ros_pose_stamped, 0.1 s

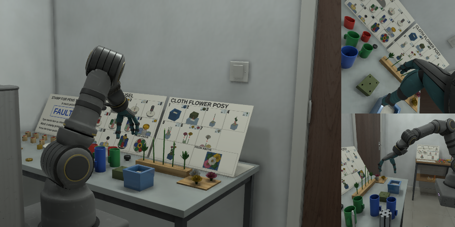R 506 230 175, -1 0 -100, 100 5 -1, 76, tips 13 -5 104, 18 84 105, 3 84 105. Base. Camera -529 -756 491, 79 60 -16, 61 -80 2
pose: {position: {x: 0.5061, y: 0.2297, z: 0.1753}, orientation: {x: -0.689, y: -0.725, z: 0.001, w: 0.005}}
gripper: {position: 0.0759}
thumb: {thumb_x: 0.0125, thumb_y: -0.0049, thumb_z: 0.1042}
index: {index_x: 0.0178, index_y: 0.0837, index_z: 0.1053}
middle: {middle_x: 0.0034, middle_y: 0.0836, middle_z: 0.1052}
base: {forward: 0.0000, left: 0.0000, turn_left: 0.000}

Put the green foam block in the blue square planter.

pose: {position: {x: 0.5152, y: 0.2548, z: 0.1038}, orientation: {x: -0.685, y: -0.728, z: 0.001, w: 0.001}}
thumb: {thumb_x: 0.0127, thumb_y: -0.0049, thumb_z: 0.1042}
index: {index_x: 0.0178, index_y: 0.0836, index_z: 0.1046}
middle: {middle_x: 0.0034, middle_y: 0.0831, middle_z: 0.1052}
